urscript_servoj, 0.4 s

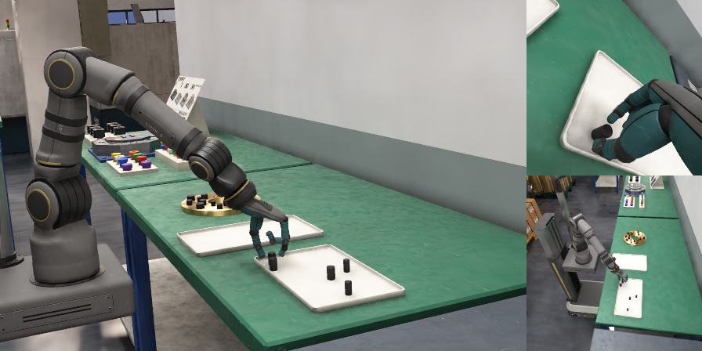R joints 53 9 14 121 32 18 -48, 419 -236 30, -1 0 -100, 94 -33 -1, 14, tips 13 21 105, 13 58 105, 6 37 62. Torso joints 476. Base. Camera -62 -1412 441, 37 91 -20, 92 -38 -5
servoj([0.9299, 0.1527, 0.2495, 2.1147, 0.5644, 0.3180, -0.8463])
rq_move(210)
set_thumb([0.013, 0.021, 0.105])
set_index([0.013, 0.058, 0.105])
set_middle([0.006, 0.037, 0.062])
set_torso([0.476])
set_base([0.000, 0.000, 0.0000])

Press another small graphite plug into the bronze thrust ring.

servoj([0.9313, 0.1527, 0.2503, 2.1151, 0.5664, 0.3171, -0.8488])
rq_move(235)
set_thumb([0.013, 0.027, 0.105])
set_index([0.013, 0.054, 0.105])
